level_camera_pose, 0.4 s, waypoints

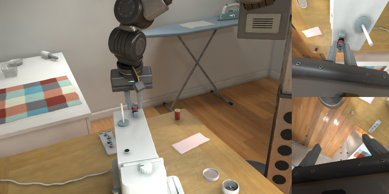R 152 53 1269, 0 100 0, -38 0 -92, 110. L -60 384 722, -1 97 25, -100 1 -6, 19. Camera 1467, -3 45 89, 100 7 0
R538513567500600500462500408110 L485596431499597525400501494019

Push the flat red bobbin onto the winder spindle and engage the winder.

L485598430499597525400500494013
